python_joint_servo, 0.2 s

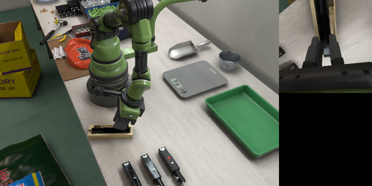R joints -4 50 130 121 -26 8, 210 -45 56, -14 -36 -92, -93 36 0, 18. Camera 755 -231 696, -67 32 -67, 43 90 -1
arm.servo_j([-0.075, 0.877, 2.275, 2.112, -0.448, 0.133])
arm.gripper.move(0.018)

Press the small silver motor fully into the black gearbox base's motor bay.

arm.servo_j([-0.056, 0.898, 2.253, 2.144, -0.449, 0.131])
arm.gripper.move(0.010)
